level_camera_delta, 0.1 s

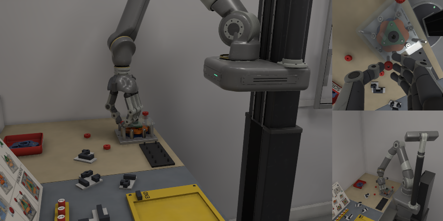R -159 371 1156, 0 100 0, 92 0 -38, 20, tips 0 -20 174, 30 19 177, 0 23 178, -30 20 177. Base. Camera 467, 0 28 96, 100 -2 0

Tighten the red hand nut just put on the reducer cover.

R501500501500555500485t500507497i500496499m500492498r500496499 B500500500
